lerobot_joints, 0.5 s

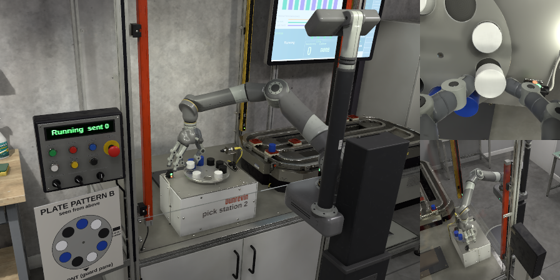R joints -6 57 49 68 -67 86 -66, 640 360 1042, 0 -1 -100, -9 100 -1, 34, tips 0 -30 176, 30 95 176, 0 27 178, -30 95 176. Torso joints 838. Base. Camera -949 1052 1833, 83 -42 -36, -44 -90 3
{"j1.pos": -6.3, "j2.pos": 57.2, "j3.pos": 49.2, "j4.pos": 68.1, "j5.pos": -67.0, "j6.pos": 86.1, "j7.pos": -66.4, "grip.pos": 22, "thumb_x.pos": 0.0, "thumb_y.pos": -30.0, "thumb_z.pos": 175.7, "index_x.pos": 30.3, "index_y.pos": 94.9, "index_z.pos": 175.9, "middle_x.pos": 0.0, "middle_y.pos": 27.4, "middle_z.pos": 177.6, "ring_x.pos": -30.3, "ring_y.pos": 94.8, "ring_z.pos": 175.9, "t1.pos": 838.4, "forward.pos": 0.0, "left.pos": 0.0, "turn_left.pos": 0.0}

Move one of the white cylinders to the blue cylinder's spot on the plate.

{"j1.pos": -5.3, "j2.pos": 58.8, "j3.pos": 50.5, "j4.pos": 69.2, "j5.pos": -68.3, "j6.pos": 84.3, "j7.pos": -64.1, "grip.pos": 13, "thumb_x.pos": 0.0, "thumb_y.pos": -27.0, "thumb_z.pos": 174.7, "index_x.pos": 30.3, "index_y.pos": 97.8, "index_z.pos": 175.0, "middle_x.pos": 0.0, "middle_y.pos": 21.4, "middle_z.pos": 175.6, "ring_x.pos": -30.3, "ring_y.pos": 97.8, "ring_z.pos": 175.0, "t1.pos": 838.5, "forward.pos": 0.0, "left.pos": 0.0, "turn_left.pos": 0.0}
